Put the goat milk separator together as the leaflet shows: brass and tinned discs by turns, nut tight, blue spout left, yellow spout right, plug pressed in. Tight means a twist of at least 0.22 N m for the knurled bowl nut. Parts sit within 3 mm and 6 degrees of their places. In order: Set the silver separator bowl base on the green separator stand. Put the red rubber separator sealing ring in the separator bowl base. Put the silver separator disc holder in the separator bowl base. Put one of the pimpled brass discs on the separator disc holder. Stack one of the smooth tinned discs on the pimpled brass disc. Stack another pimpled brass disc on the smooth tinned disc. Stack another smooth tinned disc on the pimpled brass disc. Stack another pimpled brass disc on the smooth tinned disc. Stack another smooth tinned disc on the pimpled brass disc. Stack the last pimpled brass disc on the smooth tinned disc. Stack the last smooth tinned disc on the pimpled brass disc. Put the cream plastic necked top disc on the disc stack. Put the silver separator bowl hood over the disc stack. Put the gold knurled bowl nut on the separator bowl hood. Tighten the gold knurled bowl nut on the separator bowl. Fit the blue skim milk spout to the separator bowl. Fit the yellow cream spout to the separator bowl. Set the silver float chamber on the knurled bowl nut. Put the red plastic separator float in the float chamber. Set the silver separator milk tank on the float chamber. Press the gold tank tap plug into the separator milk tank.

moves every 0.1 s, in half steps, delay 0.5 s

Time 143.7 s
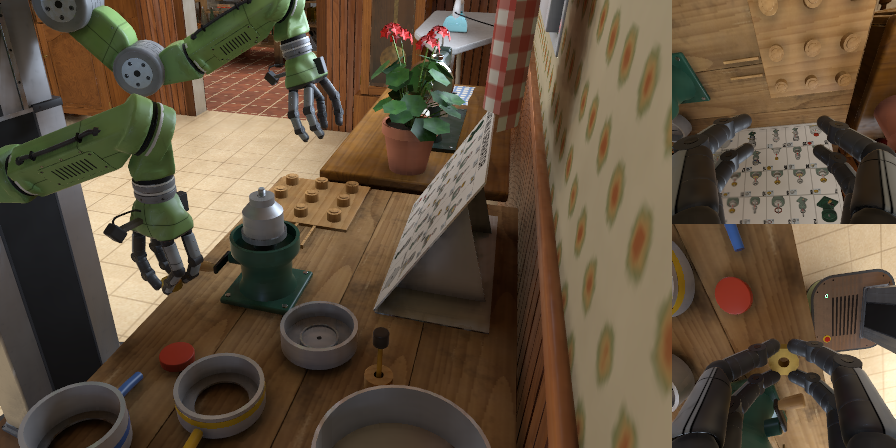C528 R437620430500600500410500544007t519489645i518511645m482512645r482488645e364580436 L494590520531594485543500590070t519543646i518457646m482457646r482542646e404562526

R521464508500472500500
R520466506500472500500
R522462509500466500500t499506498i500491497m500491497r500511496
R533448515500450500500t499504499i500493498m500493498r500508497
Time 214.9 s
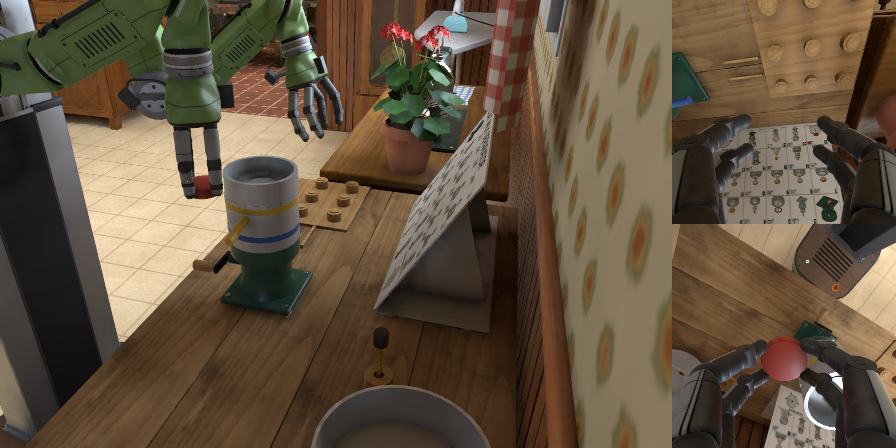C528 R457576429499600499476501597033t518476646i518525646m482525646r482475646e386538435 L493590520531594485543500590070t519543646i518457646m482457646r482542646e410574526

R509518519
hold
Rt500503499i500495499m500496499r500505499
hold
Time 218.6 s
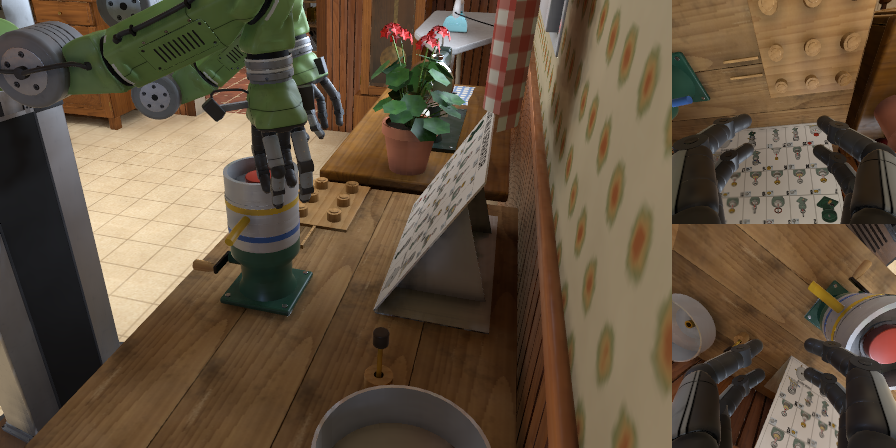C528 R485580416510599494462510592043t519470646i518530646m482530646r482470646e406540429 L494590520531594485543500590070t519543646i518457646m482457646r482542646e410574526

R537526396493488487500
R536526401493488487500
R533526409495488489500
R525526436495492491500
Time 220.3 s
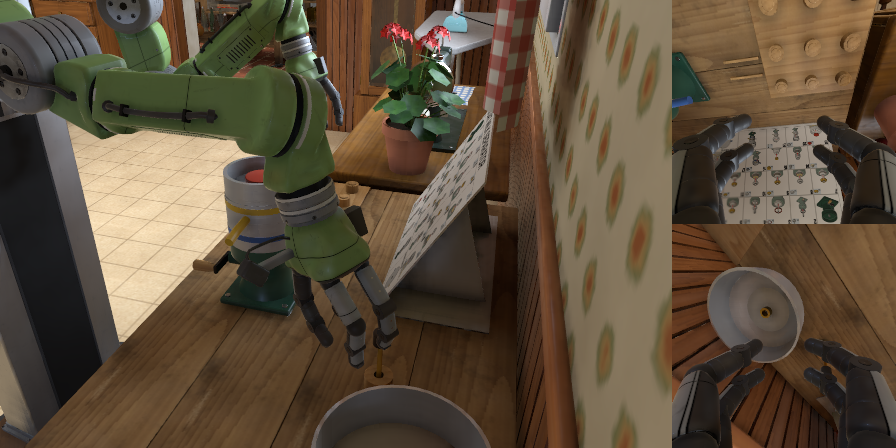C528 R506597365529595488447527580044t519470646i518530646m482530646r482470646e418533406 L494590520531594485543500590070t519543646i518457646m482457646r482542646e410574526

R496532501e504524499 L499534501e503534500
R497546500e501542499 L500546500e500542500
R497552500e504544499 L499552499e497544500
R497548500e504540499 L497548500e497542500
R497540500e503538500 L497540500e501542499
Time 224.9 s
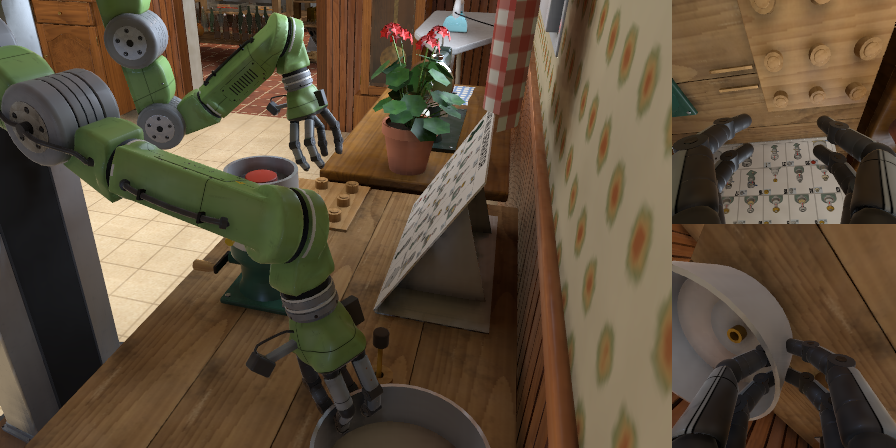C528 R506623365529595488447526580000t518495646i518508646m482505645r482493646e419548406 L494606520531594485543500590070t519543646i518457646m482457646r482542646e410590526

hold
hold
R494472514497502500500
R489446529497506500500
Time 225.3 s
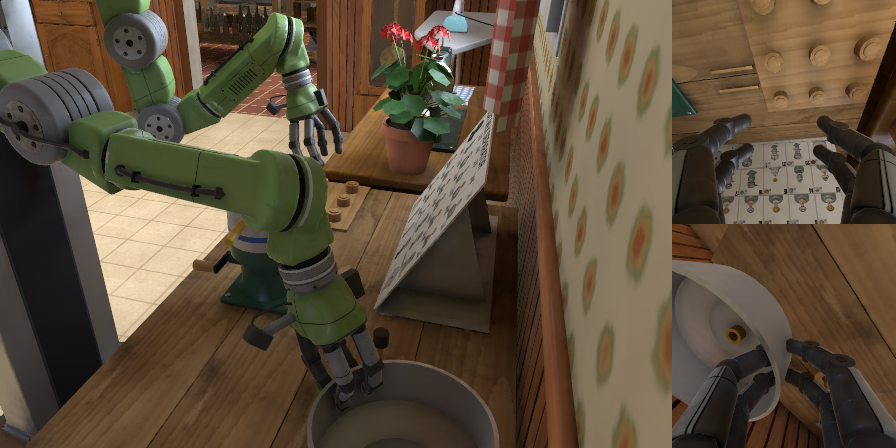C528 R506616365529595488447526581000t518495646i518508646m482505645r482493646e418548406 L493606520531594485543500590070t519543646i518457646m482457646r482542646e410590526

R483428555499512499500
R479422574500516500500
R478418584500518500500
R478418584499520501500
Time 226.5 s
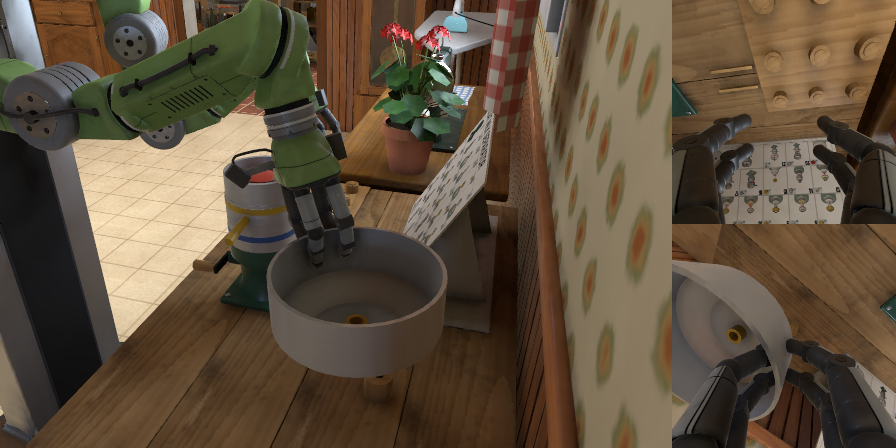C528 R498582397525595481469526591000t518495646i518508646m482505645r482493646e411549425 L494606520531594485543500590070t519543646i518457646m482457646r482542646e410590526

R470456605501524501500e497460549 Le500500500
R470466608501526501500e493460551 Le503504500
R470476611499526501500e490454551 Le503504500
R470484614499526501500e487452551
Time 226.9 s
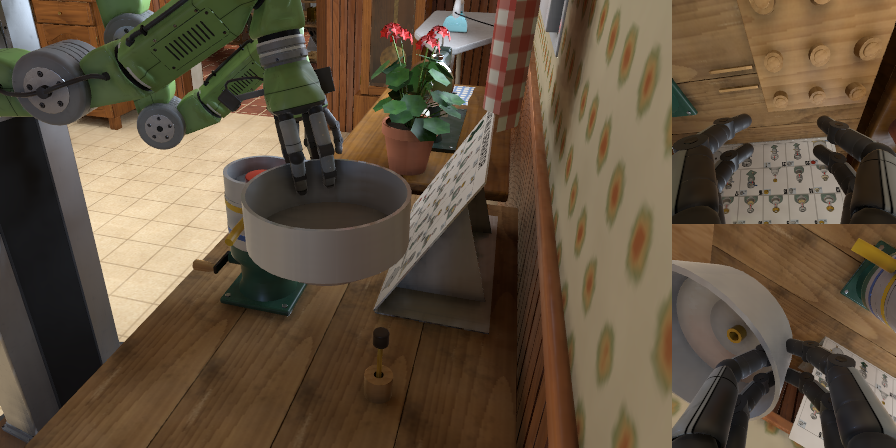C528 R492568417521595477483526595000t518495646i518508646m482505645r482493646e409543434 L494606520531594485543500590070t519543646i518457646m482457646r482542646e410590526

R468492612501526501500e491458549 Le500496500
R468496612501526501500e497470549
R468498607500524500500e503476550 Le500502500
R471500598500522500500
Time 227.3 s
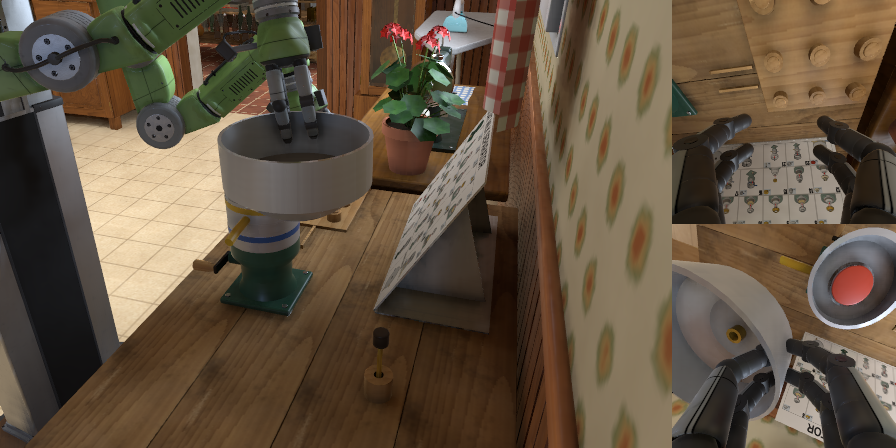C528 R487561440517595474501526597000t518495646i518508646m482505645r482493646e407534445 L494606520531594485543500590070t519543646i518457646m482457646r482542646e410590526

R478510570501516501500
R487518539500510500500
R493514513500504500500
R496504501
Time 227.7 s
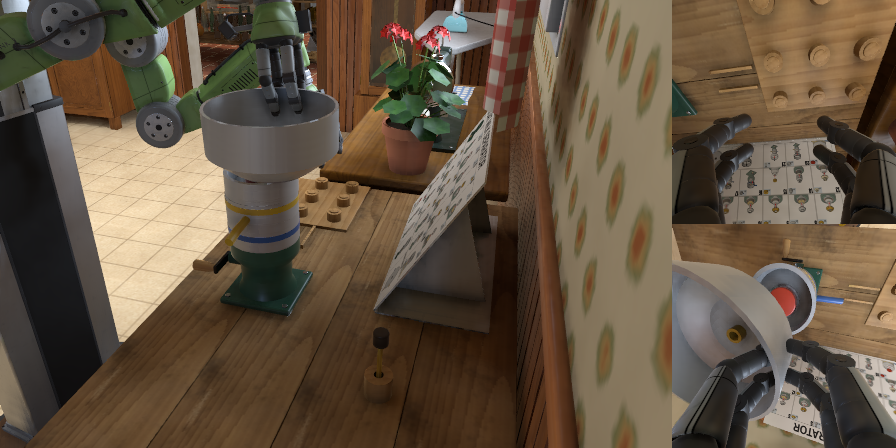C528 R480560464511595472519526595000t518495646i518508646m482505645r482493646e405527456 L494606520531594485543500590070t519543646i518457646m482457646r482542646e410589526

hold
hold
Ri499465477m499468478r499537474
R497498500499500501500
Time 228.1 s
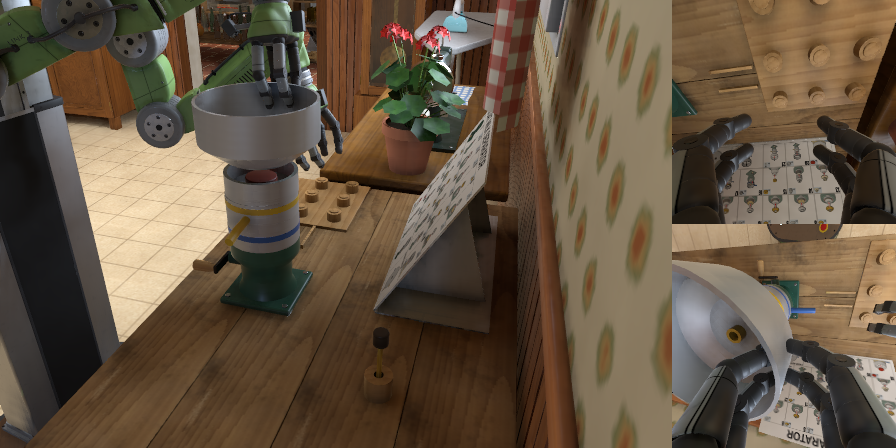C528 R477564474508596472527525593000t518495646i518508646m482505645r482493646e406528461 L494606520531594485543500590070t519543646i518457646m482457646r482542646e410589526

R496506498
R496520496
R496526496
R497520497
R497512500
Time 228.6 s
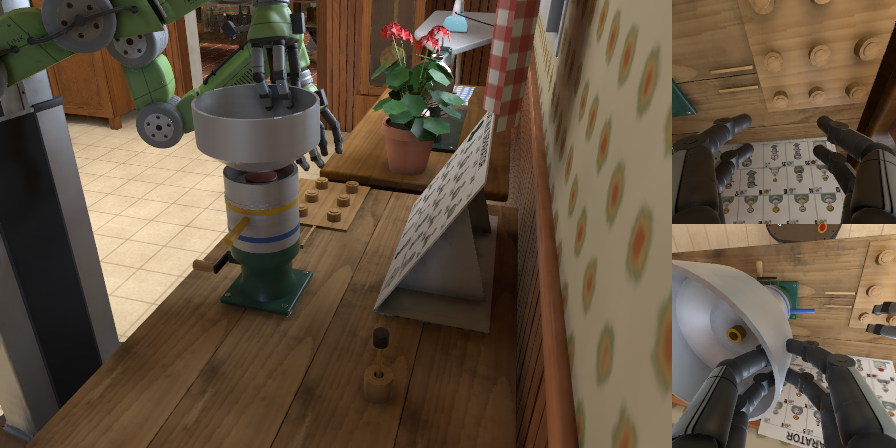C528 R478563474508596472527525593000t518495646i518508646m482505645r482493646e406528461 L494606520531594485543500590070t519543646i518457646m482457646r482542646e410589526

R497504500
hold
hold
R496496498499500501500
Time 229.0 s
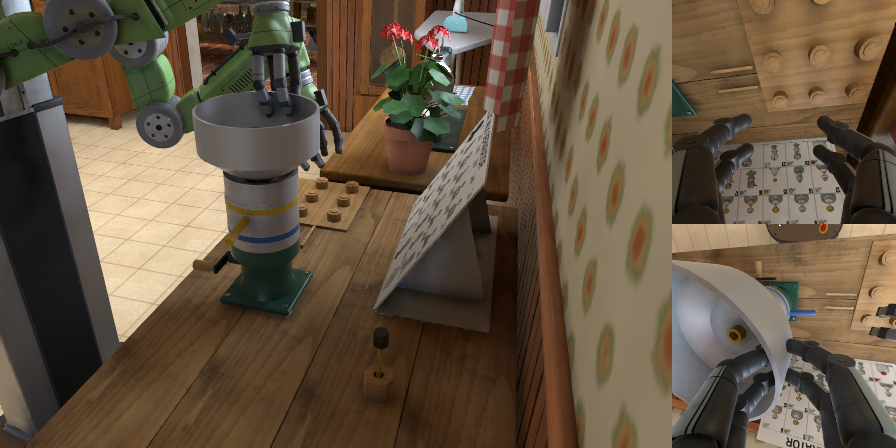C528 R478568474508596472527525593000t518495646i518508646m482505645r482493646e406532460 L494606520531594485543500590070t519543646i518457646m482457646r482542646e410589526

R496498498500500500500t501520489i499472484m499475484r499529482
Rt500507497i500490496m500491496r500511495
Rt500499500i500501500m500501500r500499500
Rt500499500i500501500m500501500r500499500
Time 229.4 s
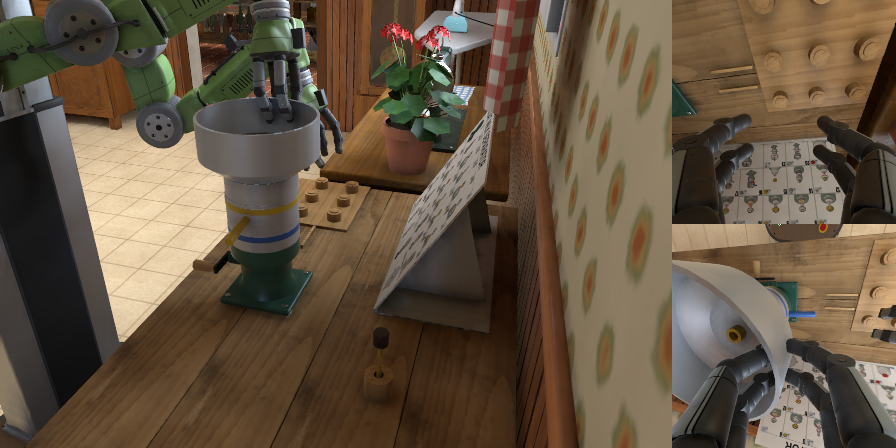C528 R478569474508596472527525593000t518495646i518508646m482505645r482493646e406532460 L494606520531594485543500590070t519543646i518457646m482457646r482542646e410589526

Rt500498500i500502500m500501500r500499500
Rt500498499m500501499r500498499
Rt500494500i500505500m500505500r500495500
Rt500488500i500511500m500513500r500488499
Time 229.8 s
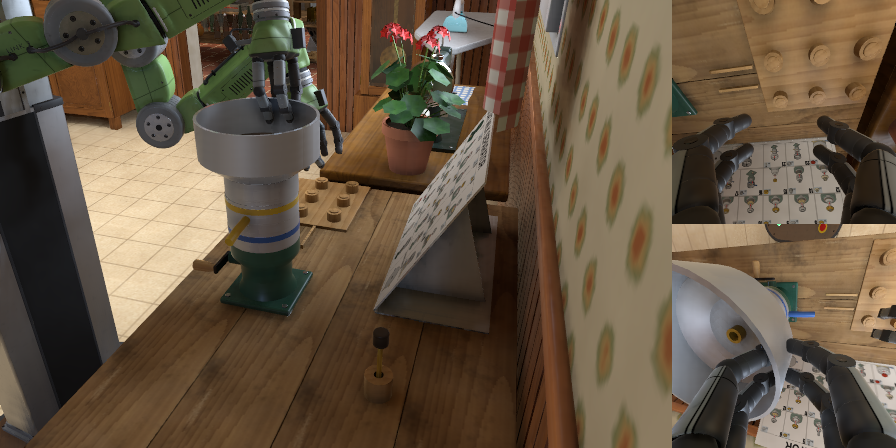C528 R477569474508596472527525593000t518494647i518509646m482507646r482492647e406532460 L494606520531594485543500590070t519543646i518457646m482457646r482542646e410589526

Rt500484500i500516500m500517501r500485500
Rt500487500m500515501r500487500
Rt500492500i500507500
Rm500504500
R499494499
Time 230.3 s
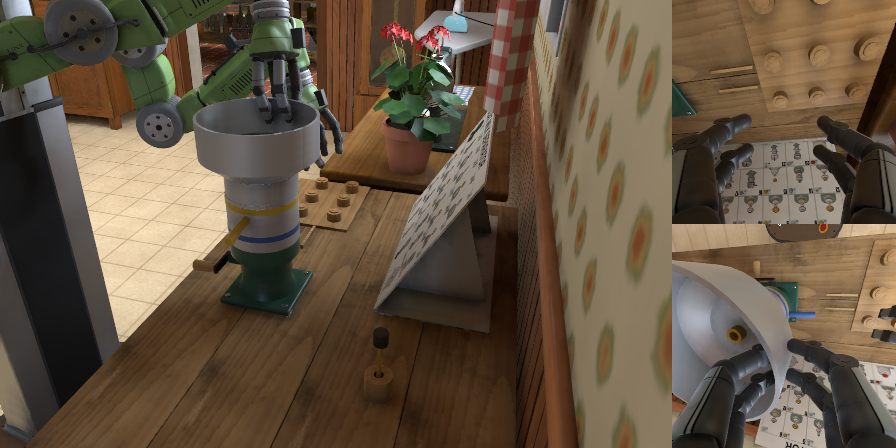C528 R477569474508596472527525593008t518489647i518513646m482510646r482488647e406532460 L494606520531594485543500590070t519543646i518457646m482457646r482542646e410589526

R499472499
R497446497
R499422493
R503410483500500497500
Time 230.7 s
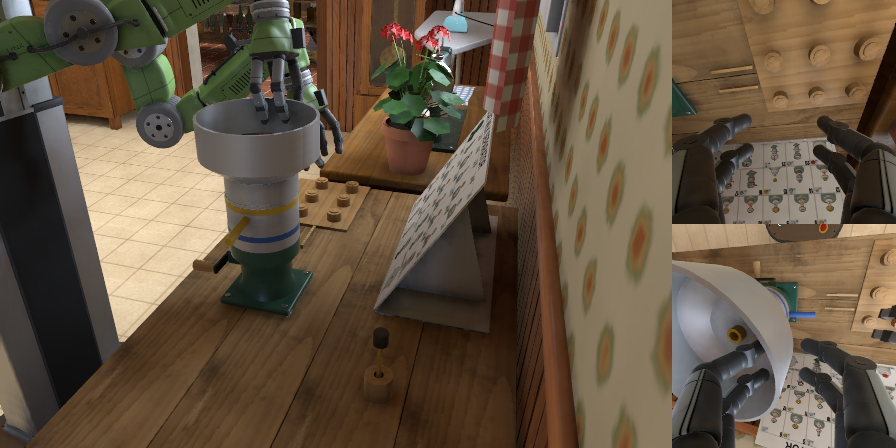C528 R477569474508596472527525593037t518474647i518527647m482526647r482474647e406532460 L494606520531594485543500590070t519543646i518457646m482457646r482542646e410589526

R517418457500502492500
R529440432500504486500
R538468409501504483500
R541490401502502482500
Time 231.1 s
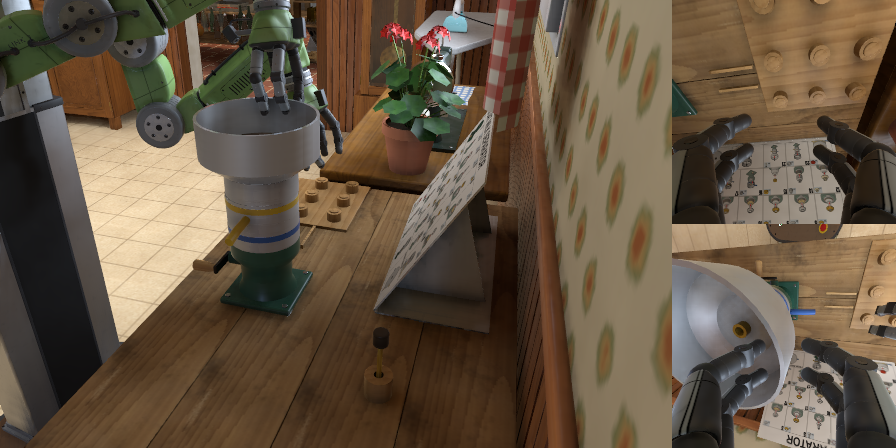C528 R478562474508596472527525593038t518473647i518527647m482527646r482473647e406524460 L494606520531594485543500590070t519543646i518457646m482457646r482542646e410589526

R543504399501502480500e511546456
R543510399499504479500e510546458
R541522404501504480500
R541532406502504479500
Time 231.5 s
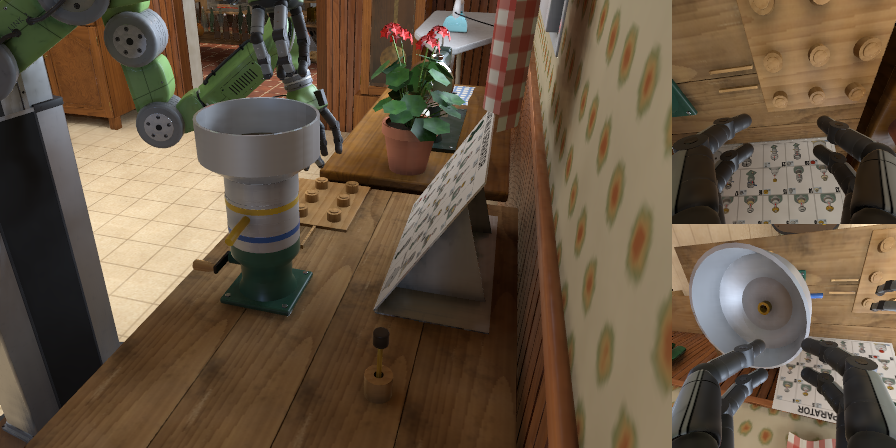C528 R483546463514595472530523593038t518473647i518527647m482527646r482473647e408519455 L493606520531594485543500590070t519543646i518457646m482457646r482542646e410589526

R540546408501504480500
R537556411501502480500
R534564416499502482500
R534568422499502482500
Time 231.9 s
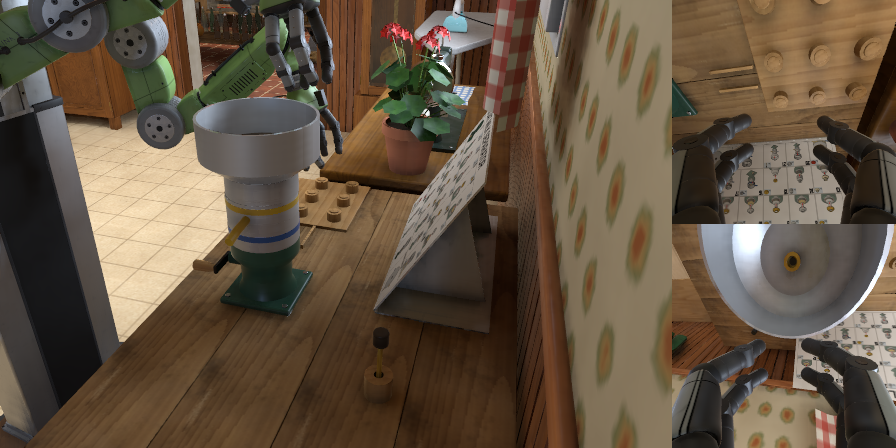C528 R493548442527592473535517592038t518473647i518527647m482527646r482473647e411529446 L493606520531594485543500590070t519543646i518457646m482457646r482542646e410590526

R532574426501502483500
R529578429501502483500
R528582430501502483500
R529582432501502483500
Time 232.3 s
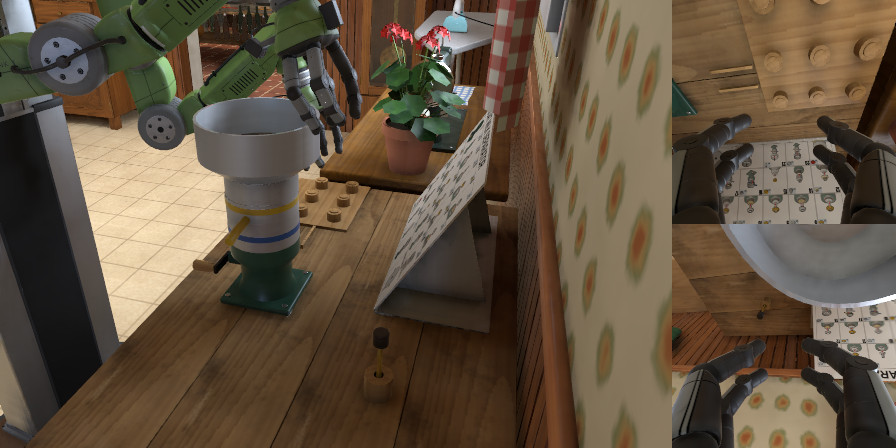C528 R503558423538589473539511591038t518473647i518527647m482527646r482473647e412542437 L494606520531594485543500590070t519543646i518457646m482457646r482542646e410590526

R529582432501502483500
R528582433499502484500
R524582444499502487500e495520480
R518578458500502489500
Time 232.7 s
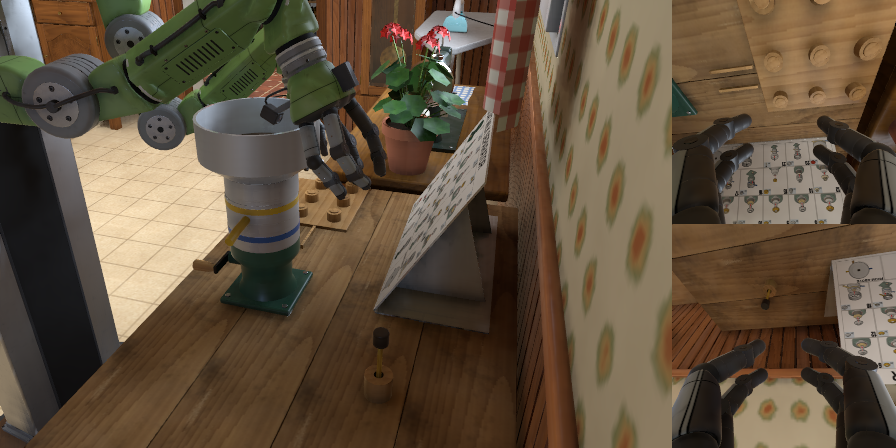C528 R510574407547584472541507591038t518473647i518527647m482527646r482473647e410554430 L494606520531594485543500590070t519543646i518457646m482457646r482542646e410590526

R506564478
R500546494
R497524503
R497508503
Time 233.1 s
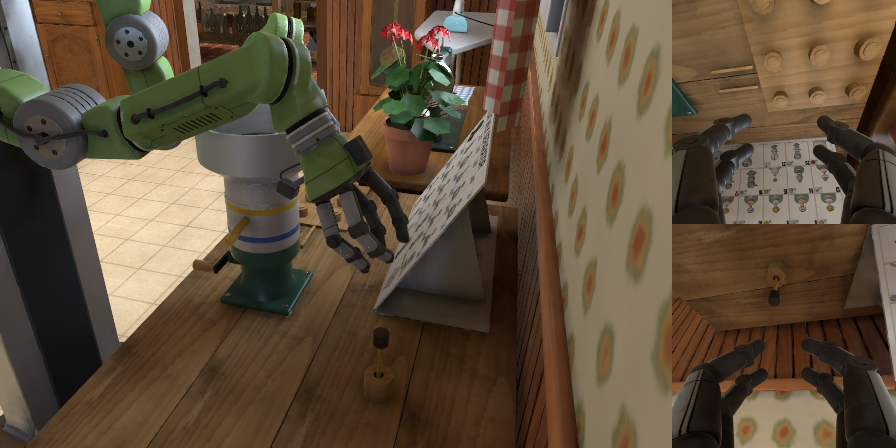C528 R518593391555578471544502590038t518473647i518527647m482527646r482473647e409560425 L494606520531594485543500590070t519543646i518457646m482457646r482542646e410590526

hold
hold
R497524500
R497550500
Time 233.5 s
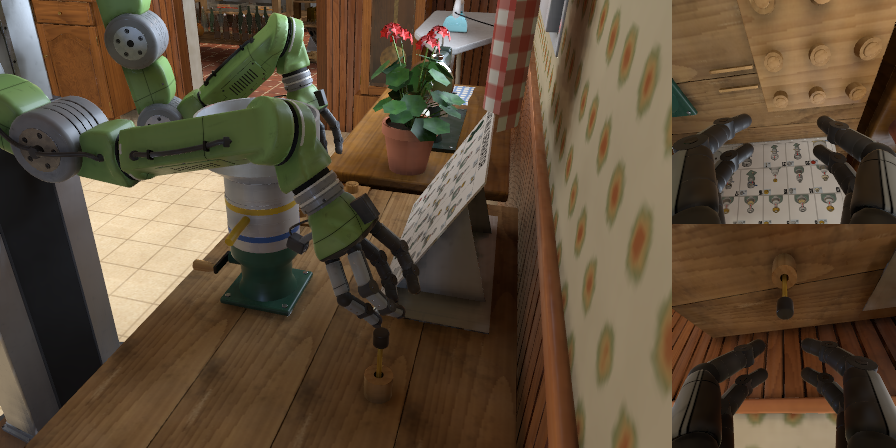C528 R519603388557577471544501590038t518473647i518527647m482527646r482473647e408562424 L494606520531594485543500590070t519543646i518457646m482457646r482542646e410590526

R497556500
R500542500
R499524501
hold
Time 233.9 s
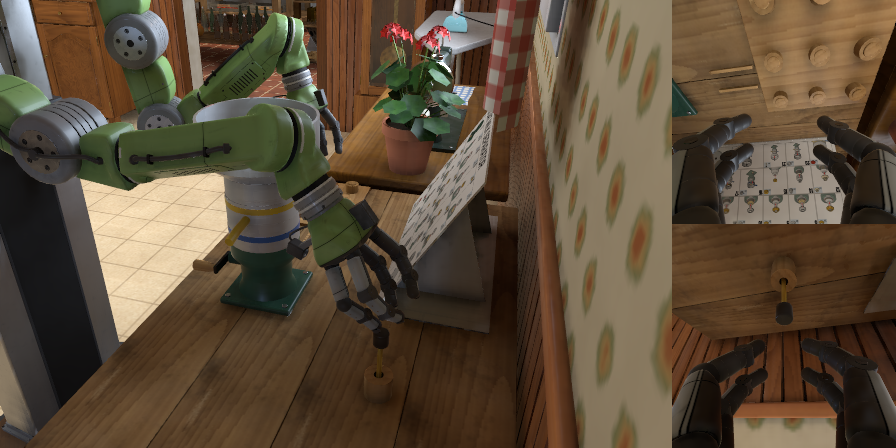C528 R519604388557577471544501590038t518473647i518527647m482527646r482473647e408563424 L493606520531594485543500590070t519543646i518457646m482457646r482542646e410590526

hold
hold
hold
hold
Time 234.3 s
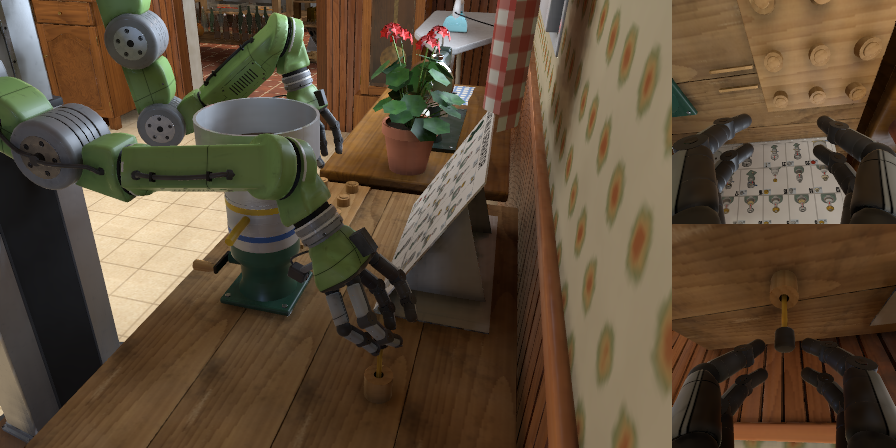C528 R519615388557577471544501590038t518473647i518527647m482527646r482473647e408565424 L494606520531594485543500590070t519543646i518457646m482457646r482542646e410590526

R497498497
hold
hold
R497496500
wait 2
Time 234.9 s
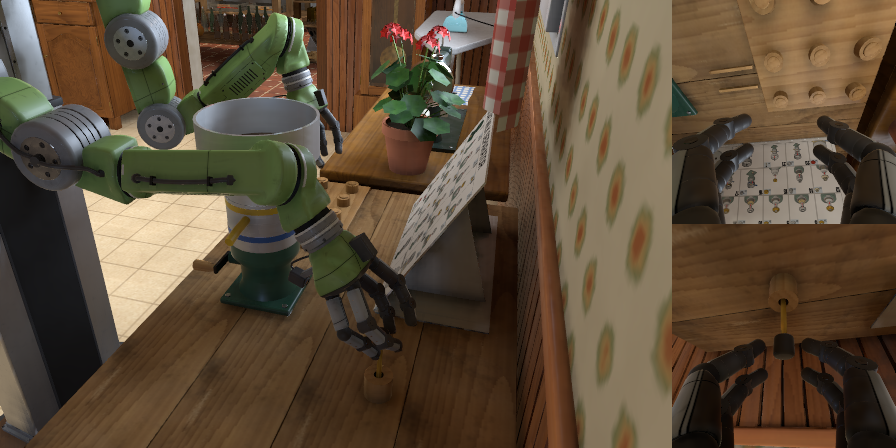C528 R519615388557577471544501590038t518473647i518527647m482527646r482473647e408565424 L494606520531594485543500590070t519543646i518457646m482457646r482542646e410590526

Rt500506500i500495500m500495500r500506500
Rt500511500i500489500m500489500r500511500
Rt500512500i500488500m500488500r500512500
Rt500511500i500488500m500488500r500512500
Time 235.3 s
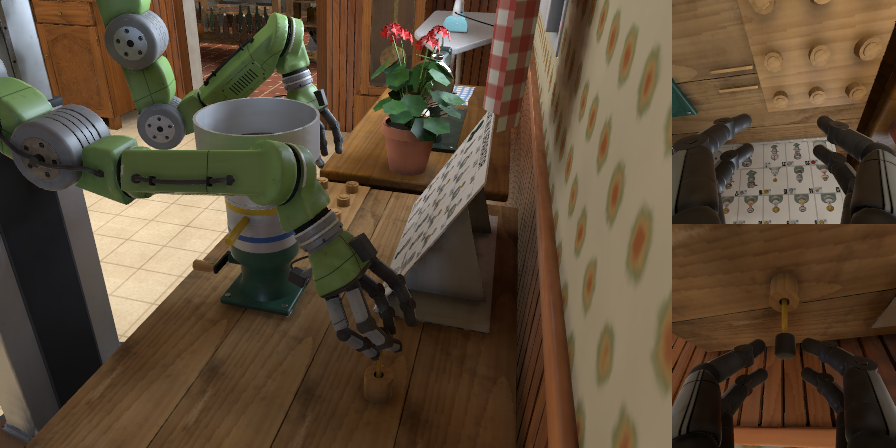C528 R519615388557577471544501590038t518473647i518527647m482527646r482473647e408565424 L494606520531594485543500590070t519543646i518457646m482457646r482542646e410590526

Rt500503500i500498500m500495500r500505500
Rt500499499i500500499m500495500r500504500
Rt500511495i500483493m500488494r500512494
Rt500521490i500470485m500476487r500525486
Rt500529485i500461478m500469479r500532479
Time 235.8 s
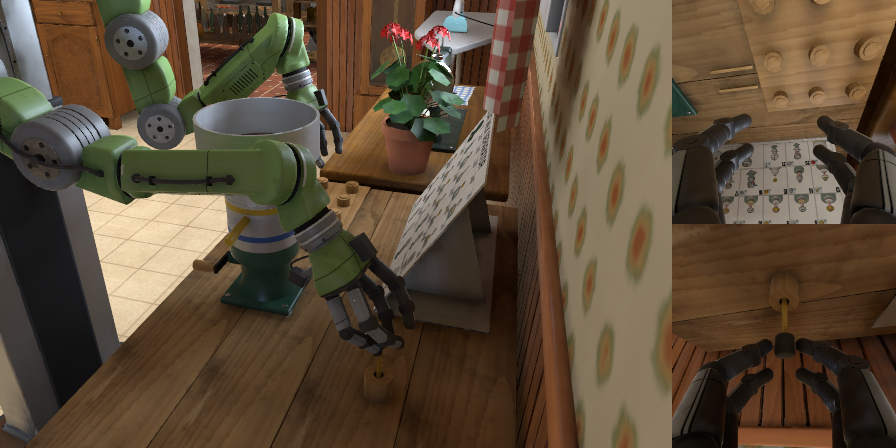C528 R519615388557577471544501590019t518483647i518518647m482517647r482483647e408565424 L494606520531594485543500590070t519543646i518457646m482457646r482542646e410590526

Ri500462478m500474483r500527483
R497484500
R497458500t500526486
R496430501
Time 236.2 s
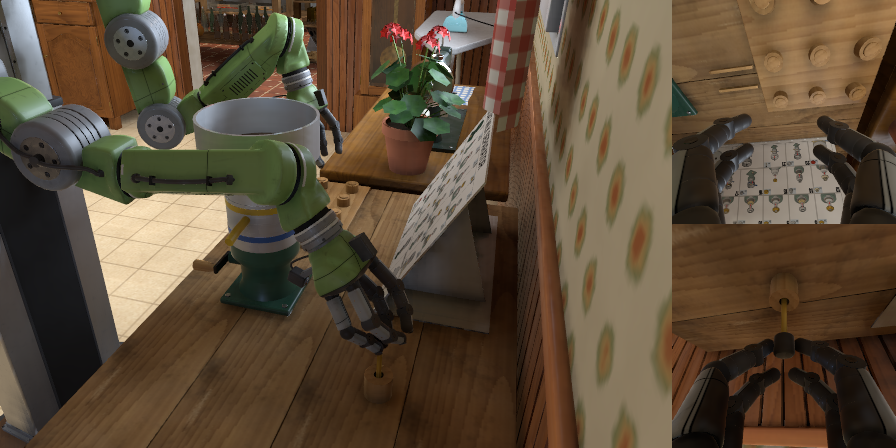C528 R519615388557577471544501590015t518485646i518516646m482506643r482494643e408565424 L494606520531594485543500590070t519543646i518457646m482457646r482542646e410590526

R494410505
R490398512
R485392519
R478396526
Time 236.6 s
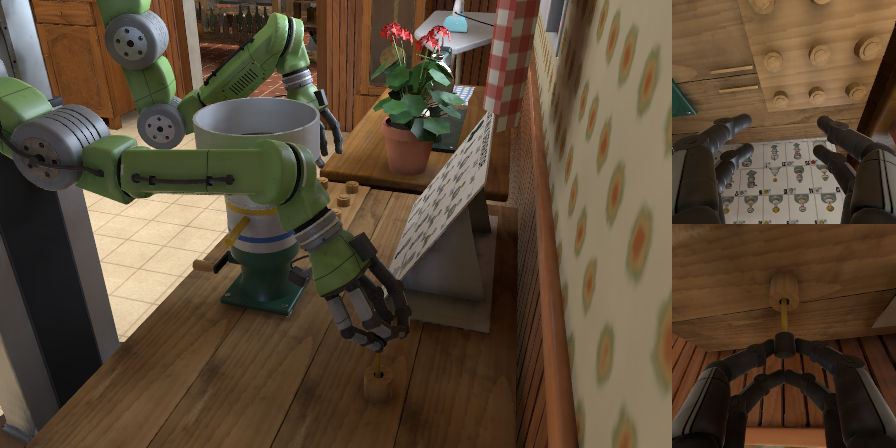C528 R519613388557577471544501590013t518486646i518516646m482505642r482495642e408564424 L494606520531594485543500590070t519543646i518457646m482457646r482542646e410590526

R472396534
R469398540
R466398543
R465398544
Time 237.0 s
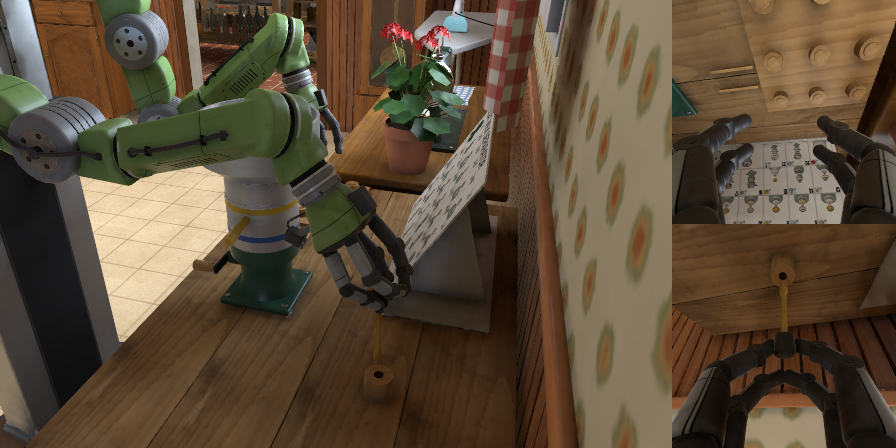C528 R517591390558577471544500590013t518486646i518516646m482505642r482495642e408561425 L494606520531594485543500590070t519543646i518457646m482457646r482542646e410590526

R465400544
R465400547
R462400550e504452519
R459404552e499448523 Le499496499
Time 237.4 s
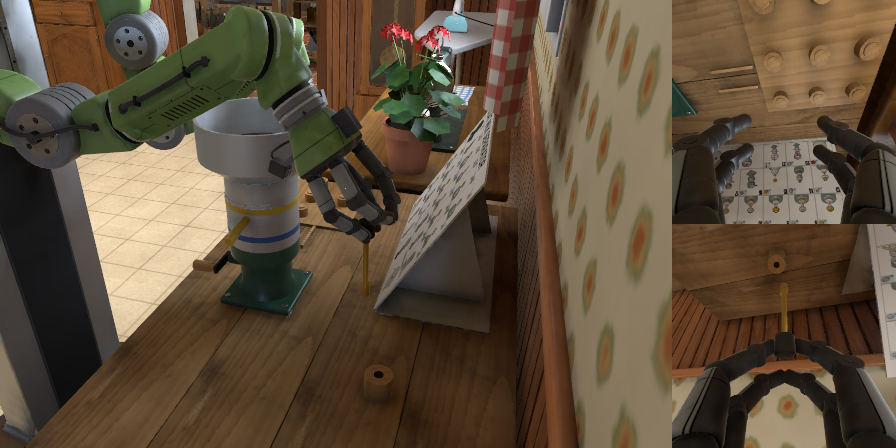C528 R512572397558576471544500590013t518486646i518516646m482505642r482495642e407556428 L494606520531594485543500590070t519543646i518457646m482457646r482542646e410590526

R457408557e498450524
R453416561e493452528 Le500500500
R448420568
R444436575
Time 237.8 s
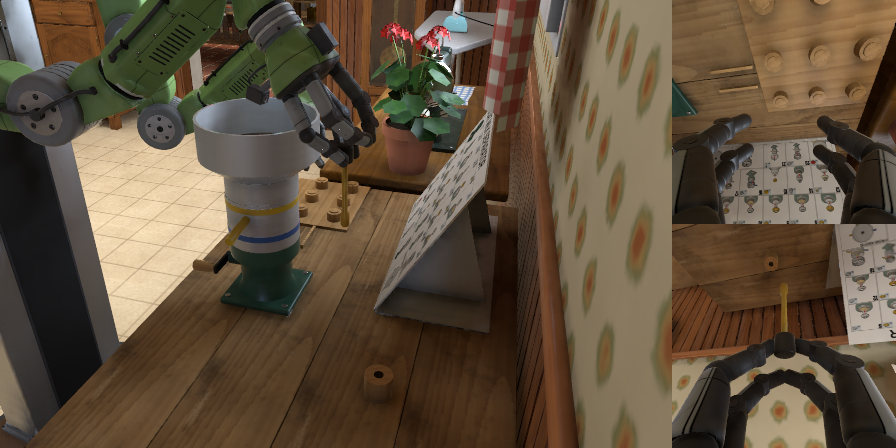C528 R504548408558576471544500590013t518486646i518516646m482505642r482495642e407548432 L494606520531594485543500590070t519543646i518457646m482457646r482542646e410590526

R438452580
R435474586e470494542
R432496588e465510541
R437522581
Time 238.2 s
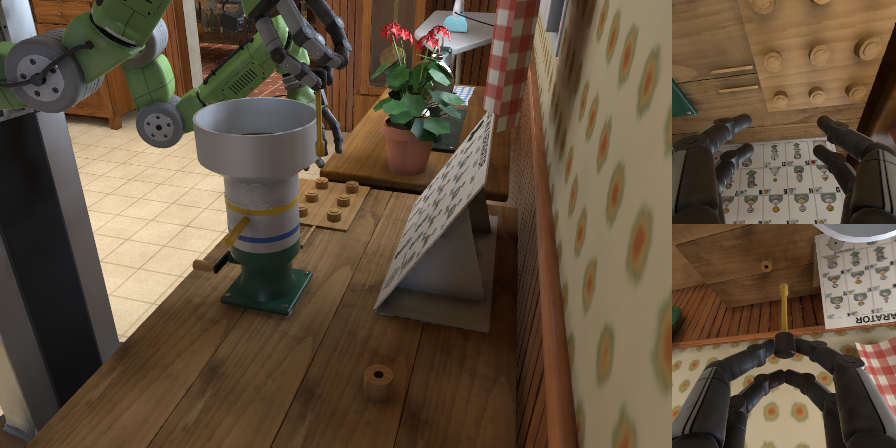C528 R495530421558576471544500590013t518486646i518516646m482505642r482496642e405538438 L493606520531594485543500590070t519543646i518457646m482457646r482542646e410589526

R448550568
R463572548
R478586526
R490578510
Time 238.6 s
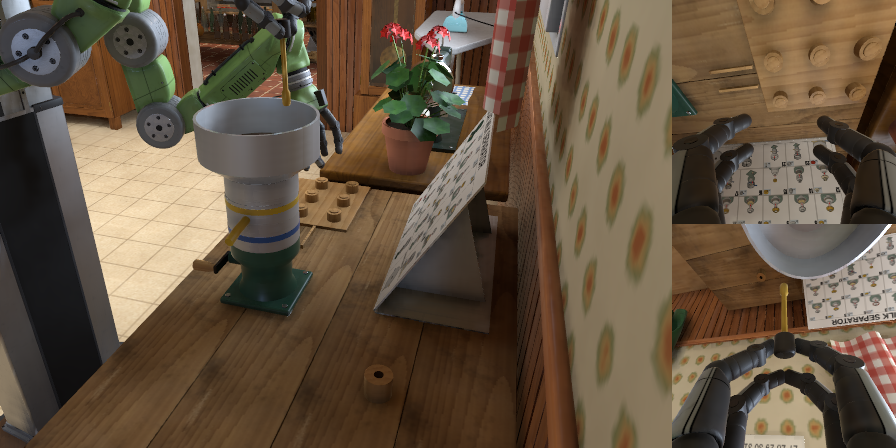C528 R483524436558576471544500590013t518486646i518516646m482505642r482496642e398537446 L493606520531594485543500590070t519543646i518457646m482457646r482542646e410590526

R496558501
R497536500
hold
hold
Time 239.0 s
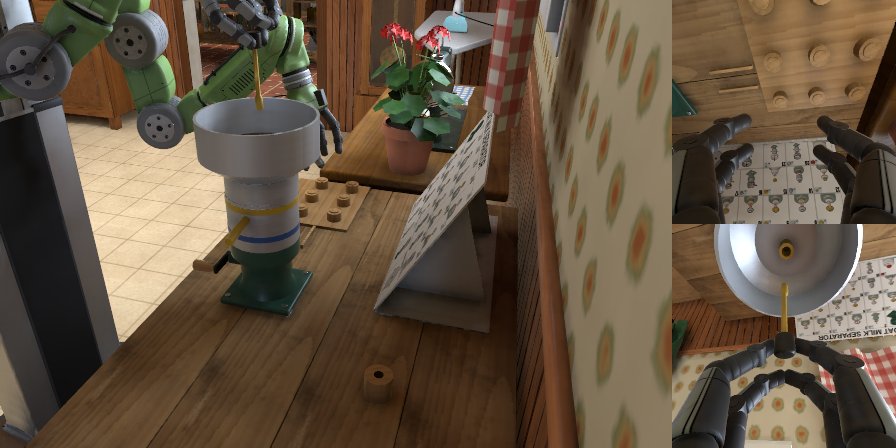C528 R474535449558576471544500590013t518486646i518516646m482505642r482496642e390547449 L493606520531594485543500590070t519543646i518457646m482457646r482542646e410590526

hold
hold
R497514500
R497528500
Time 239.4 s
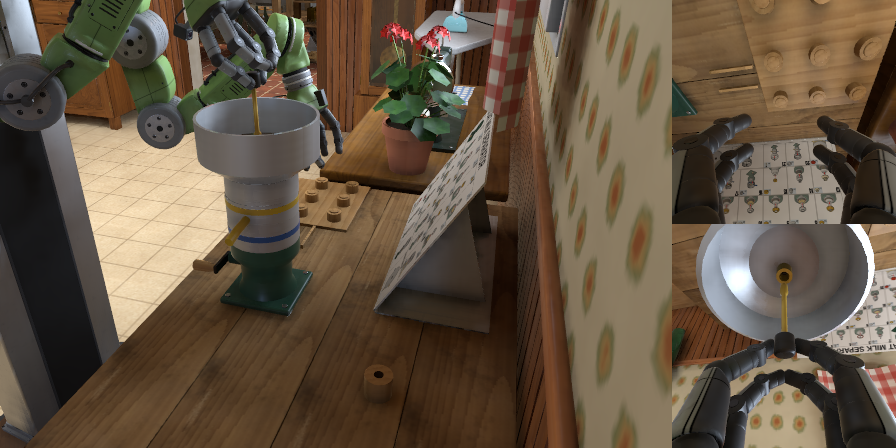C528 R473547450557577471544501590013t518486646i518516646m482505642r482495642e387554449 L494606520531594485543500590070t519543646i518457646m482457646r482542646e410590526

R497530500
R497520500
R497510500
hold
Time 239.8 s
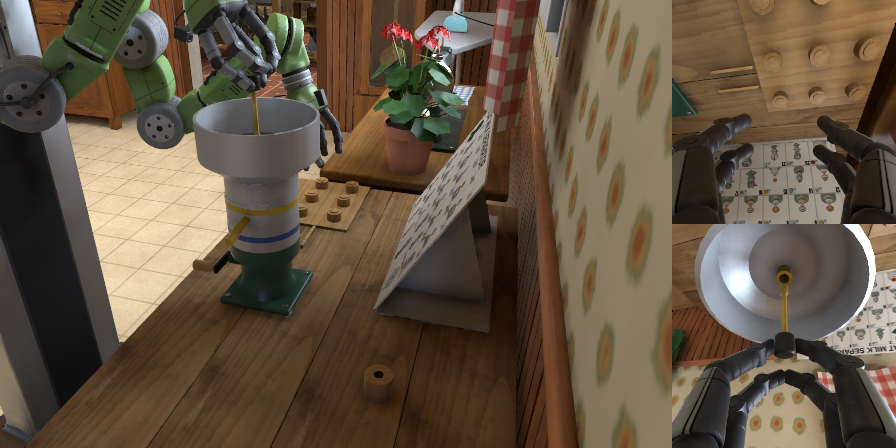C528 R473548450557577471544501590013t518486646i518516646m482505642r482495642e387554449 L494606520531594485543500590070t519543646i518457646m482457646r482542646e410590526

hold
hold
R497506497
R497514497
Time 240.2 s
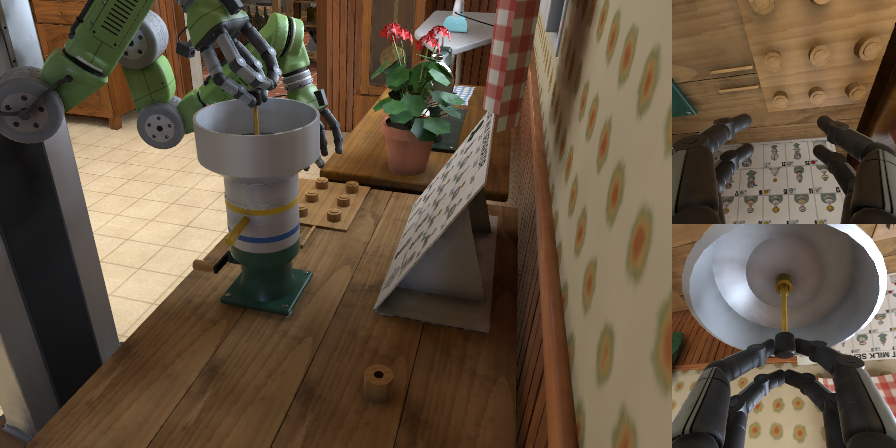C528 R473552450557577471544501590013t518486646i518516646m482505642r482495642e386558448 L494606520531594485543500590070t519543646i518457646m482457646r482542646e410590526

R497514500
R497510500
hold
hold
hold
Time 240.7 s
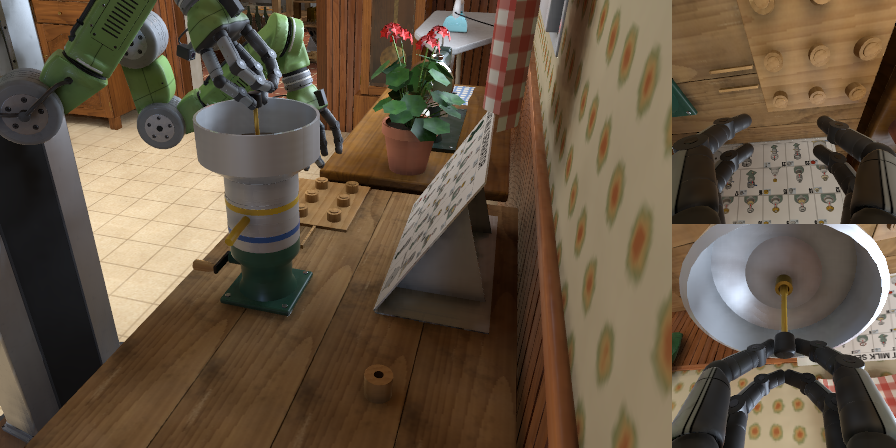C528 R473554450557577471544501590013t518486646i518516646m482505642r482495642e385559448 L494606520531594485543500590070t519543646i518457646m482457646r482542646e410590526

R496496498
R496492498
R496490498
hold
R497496500
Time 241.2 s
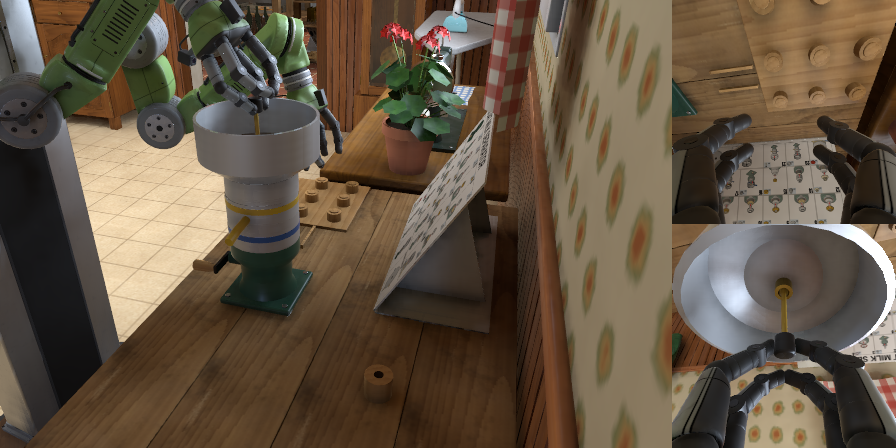C528 R474555450557577471544501590013t518486646i518516646m482505642r482495642e385560448 L494606520531594485543500590070t519543646i518457646m482457646r482542646e410590526

hold
hold
hold
R497496497
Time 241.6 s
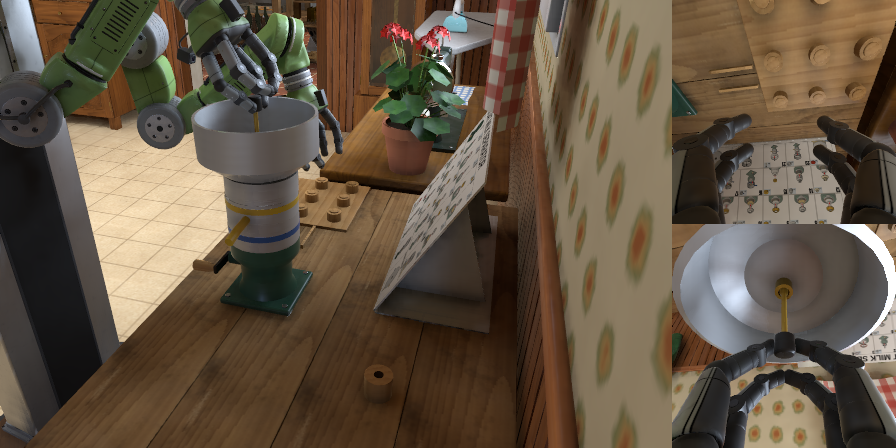C528 R473554450557577471544501590013t518486646i518516646m482505642r482495642e385559448 L494606520531594485543500590070t519543646i518457646m482457646r482542646e410590526

R499496496
hold
R499500499
R497504500
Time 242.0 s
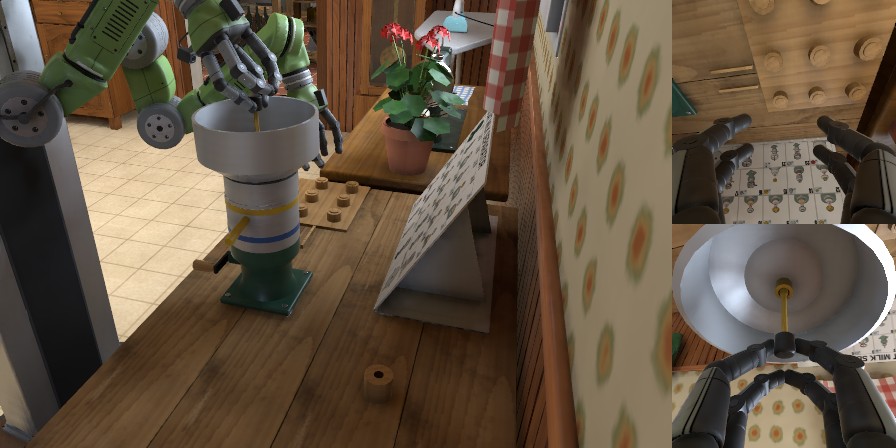C528 R474554450557577471544501590013t518486646i518516646m482505642r482496642e385559448 L494606520531594485543500590070t519543646i518457646m482457646r482542646e410590526

R496506498
hold
hold
hold
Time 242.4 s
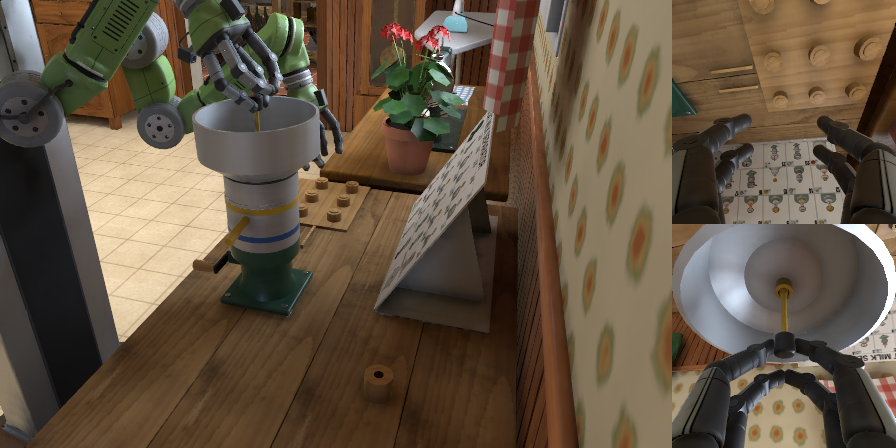C528 R474554450557577471544501590013t518486646i518516646m482505642r482495642e386559448 L494606520531594485543500590070t519543646i518457646m482457646r482542646e410590526

hold
Rt500514494i500479491m500486493r500514493
R497500500t501500500i500499500m500499500r500501500
Rt500499500i500501500m500501500r500499500
Rt500499500i500501500m500501500r500499500
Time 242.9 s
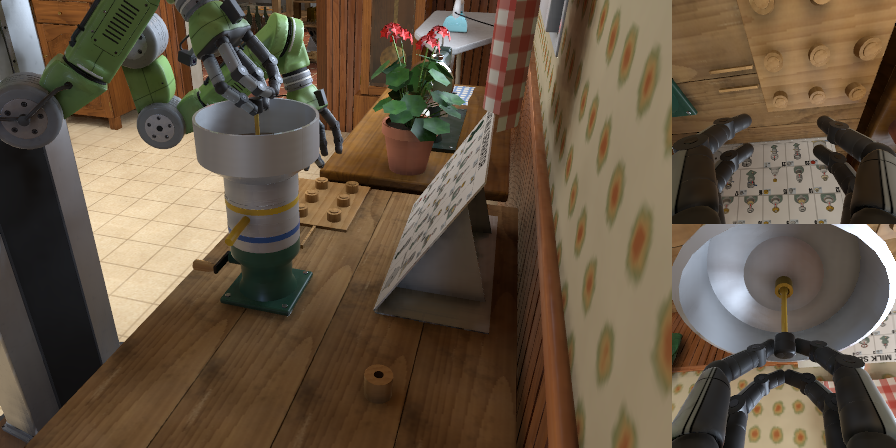C528 R474555450557577471544501590015t518486646i518517647m482506643r482495643e385560448 L494606520531594485543500590070t519543646i518457646m482457646r482542646e410590526

Rt500499499i500501499m500501499r500499499
Rt500498500i500502500m500502500r500498500
Rt500491500i500508500m500511502r500488502
Rt500485500i500513500m500519503r500480503
Rt500483500i500517500m500524503r500475503
Rt500483500i500518500m500524502r500476502
Rt500483500i500518500m500522501r500478501
